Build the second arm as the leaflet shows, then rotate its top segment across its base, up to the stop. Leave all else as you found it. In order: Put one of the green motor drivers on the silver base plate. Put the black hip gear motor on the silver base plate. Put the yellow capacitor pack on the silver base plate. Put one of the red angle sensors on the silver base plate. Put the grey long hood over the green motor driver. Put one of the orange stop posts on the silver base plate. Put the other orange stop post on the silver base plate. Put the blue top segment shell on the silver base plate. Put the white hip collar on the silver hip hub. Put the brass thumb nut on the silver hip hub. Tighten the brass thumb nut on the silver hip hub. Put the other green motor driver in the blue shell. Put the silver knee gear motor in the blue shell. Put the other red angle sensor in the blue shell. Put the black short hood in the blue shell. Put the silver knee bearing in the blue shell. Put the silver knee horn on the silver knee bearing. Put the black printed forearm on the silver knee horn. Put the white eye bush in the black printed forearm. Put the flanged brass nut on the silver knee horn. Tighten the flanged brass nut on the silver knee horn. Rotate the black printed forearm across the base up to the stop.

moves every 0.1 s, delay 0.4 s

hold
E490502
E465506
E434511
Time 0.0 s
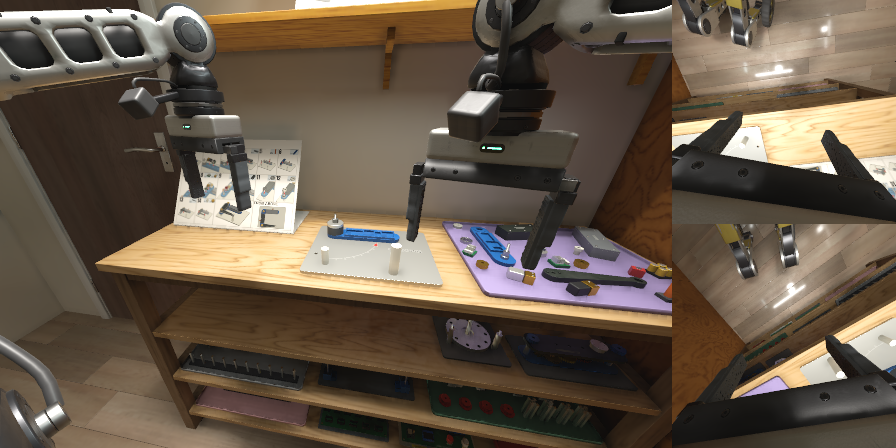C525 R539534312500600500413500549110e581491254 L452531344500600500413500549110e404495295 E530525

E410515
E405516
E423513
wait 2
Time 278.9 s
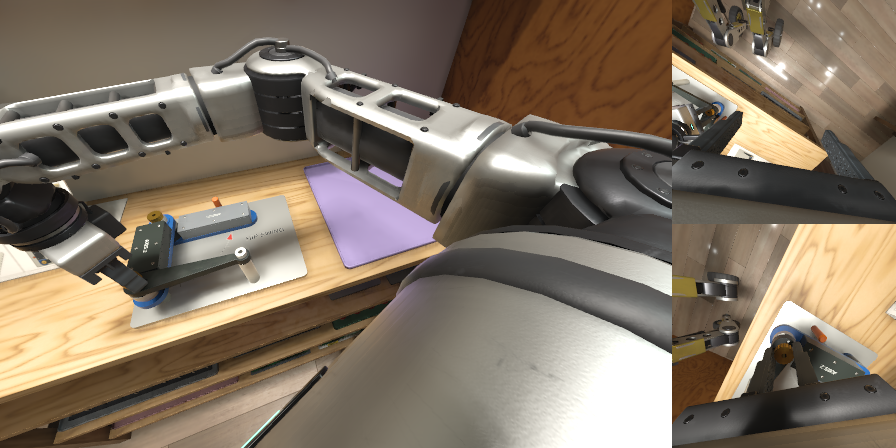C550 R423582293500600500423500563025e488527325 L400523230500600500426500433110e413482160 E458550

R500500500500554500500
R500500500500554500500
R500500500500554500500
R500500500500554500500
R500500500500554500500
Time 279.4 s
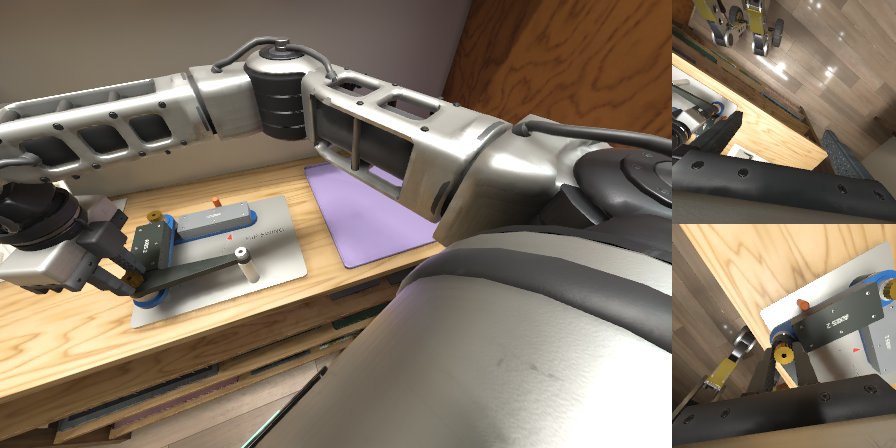C550 R423583293500600500512500599025e488527325 L400523230500600500426500433110e413482160 E458550

R500500500500554500500
R500500500500555500500
R499500500500555500500
R499500500500542500500
R500500500500521500500
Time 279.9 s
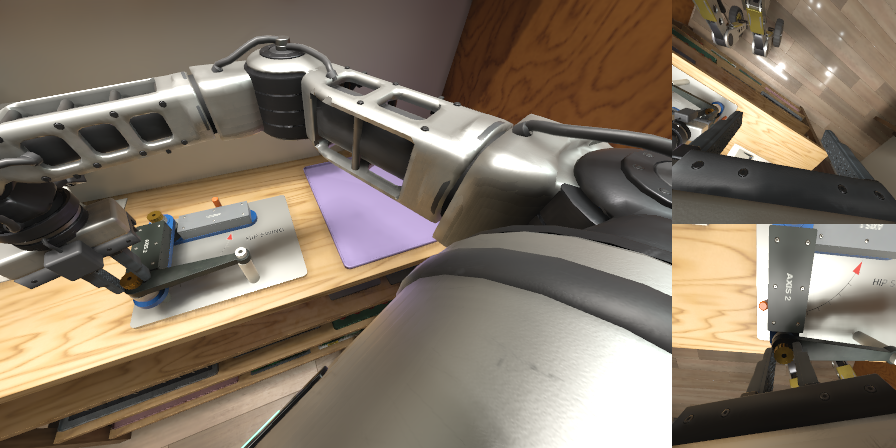C550 R423583293500600500590500543025e488526325 L400523230500600500426500433110e413482160 E458550

hold
hold
R500500500500500500510
R500500500500500500507
hold
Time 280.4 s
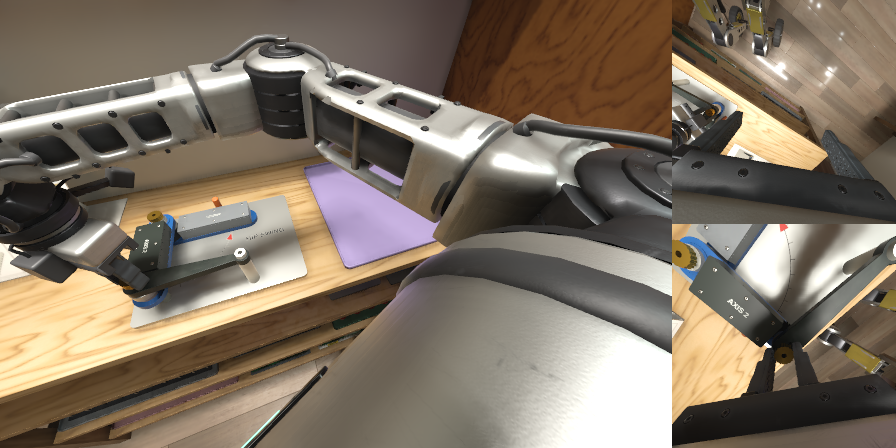C550 R423583293500600500597500476025e488526325 L400523230500600500426500433110e413482160 E458550

hold
R500500500500496500500
R500500500500477500500
R500500500500457500500
R500500500500448500500
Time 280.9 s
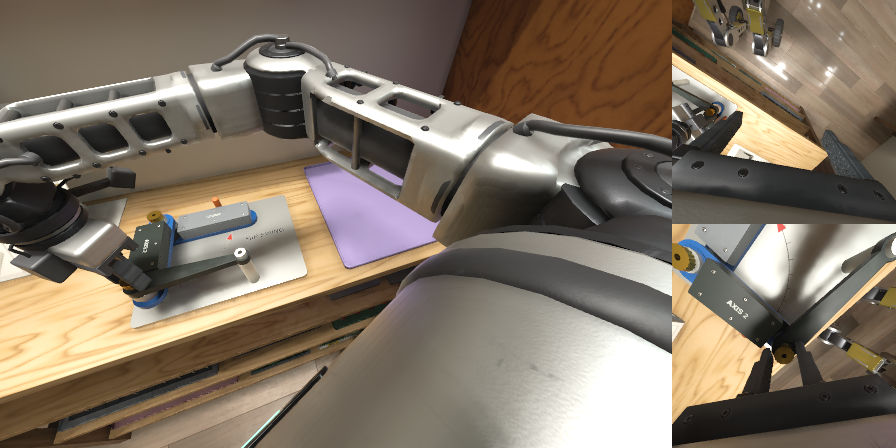C550 R423583293500600500597500476032e488526325 L400523230500600500426500433110e413482160 E458550

R500500500500446500500
R500500500500446500500
R500500500500446500500
R500500500500446500500
R500500500500446500500
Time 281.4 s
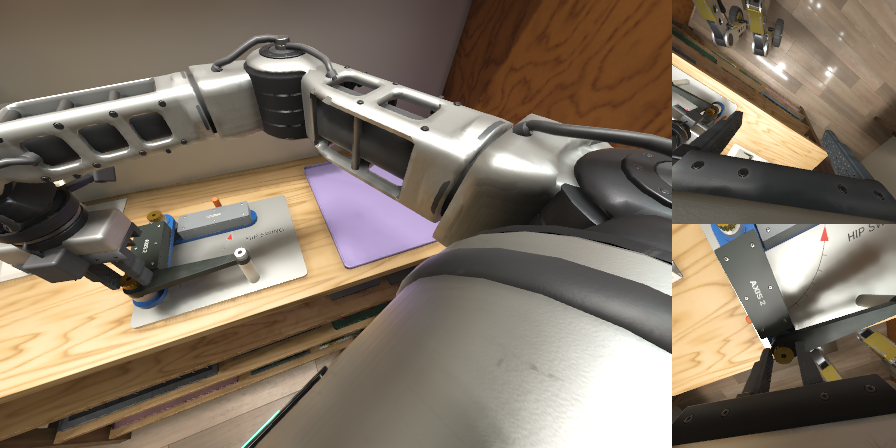C550 R423583293500600500593500537032e488526325 L400523230500600500426500433110e413482160 E458550

R500500500500446500500
R500500500500446500500
R500500500500446500500
R500500500500445500500
R500500500500445500500
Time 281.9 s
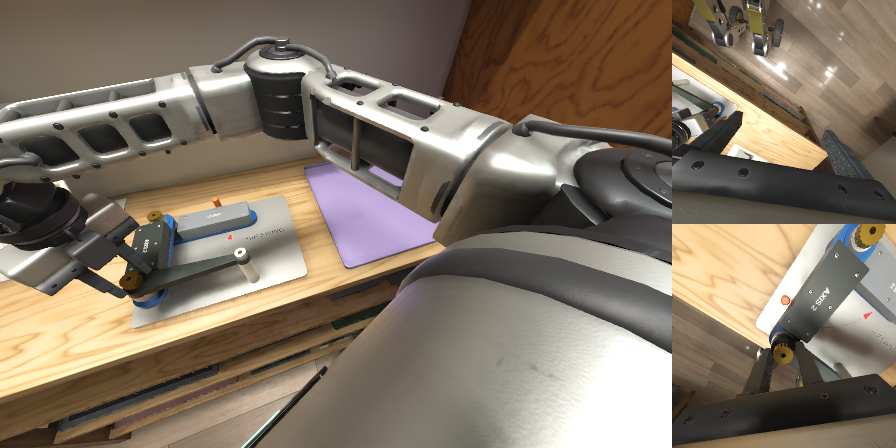C550 R423583293500600500519500598032e488527325 L400523230500600500426500433110e413482160 E458550

R500500500500446500500
R500500500500446500500
R500500500500446500500
R500500500500446500500
R500500500500446500500
